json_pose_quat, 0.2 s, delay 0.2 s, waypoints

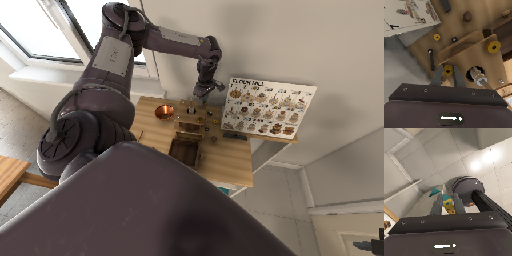R 365 -339 213, 0 0 -100, -99 -17 0, 26. L 541 364 174, 0 0 -100, -100 4 0, 25. Base. Head 43 56. Camera 108 49 719, 41 38 -83, 68 -74 0
{"right": {"position": [0.365, -0.339, 0.213], "rotation": [0.001, 0.764, -0.646, -0.001], "gripper": 0.026}, "left": {"position": [0.541, 0.364, 0.174], "rotation": [0.001, 0.693, -0.721, 0.001], "gripper": 0.025}, "base": [0.000, 0.000, 0.000], "head": [0.743, 0.977]}

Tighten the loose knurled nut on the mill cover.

{"right": {"position": [0.365, -0.340, 0.212], "rotation": [0.000, 0.764, -0.646, -0.001]}, "left": {"rotation": [0.000, 0.707, -0.707, 0.000], "gripper": 0.036}}
